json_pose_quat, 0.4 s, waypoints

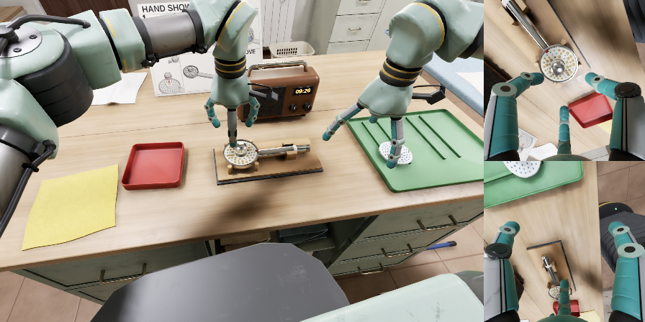R 401 -392 153, 0 -1 -100, -64 77 0, 142, tips 0 -82 147, 71 41 147, -71 41 147. L 518 -112 145, 0 0 -100, -97 23 0, 73, tips 0 45 147, 38 -22 147, -38 -22 147. Base. Head -15 50. Camera 101 -23 533, 62 -16 -77, -26 -97 0
{"right": {"position": [0.401, -0.392, 0.153], "rotation": [0.003, 0.340, -0.940, 0.002], "gripper": 0.142, "thumb": [0.000, -0.082, 0.147], "index": [0.071, 0.041, 0.147], "middle": [-0.071, 0.041, 0.147]}, "left": {"position": [0.518, -0.112, 0.145], "rotation": [0.000, 0.622, -0.783, -0.002], "gripper": 0.073, "thumb": [0.000, 0.045, 0.147], "index": [0.038, -0.022, 0.147], "middle": [-0.038, -0.022, 0.147]}, "base": [0.000, 0.000, 0.000], "head": [-0.262, 0.871]}

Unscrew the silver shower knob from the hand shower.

{"right": {"position": [0.412, -0.373, 0.139], "rotation": [0.001, 0.383, -0.924, -0.002]}, "left": {"position": [0.523, -0.126, 0.135], "rotation": [0.000, 0.621, -0.784, -0.002], "thumb": [0.000, 0.045, 0.146], "index": [0.039, -0.023, 0.147], "middle": [-0.039, -0.023, 0.147]}, "head": [-0.260, 0.871]}
